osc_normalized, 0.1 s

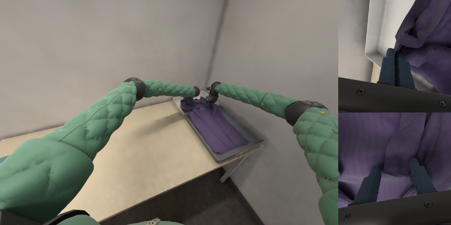R 1009 -235 77, 13 8 -99, 61 -79 1, 46. L 1072 -20 91, 58 31 -75, -66 -36 -66, 3. Base. Camera 154 8 715, 74 10 -66, 13 -99 0

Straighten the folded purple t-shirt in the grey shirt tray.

[0.002, -0.004, -0.004, 0.000, 0.000, 0.000, 0.32, 0.000, 0.000, 0.000, 0.000, 0.000, 0.000, 0.98, 0.000, 0.000, 0.000]
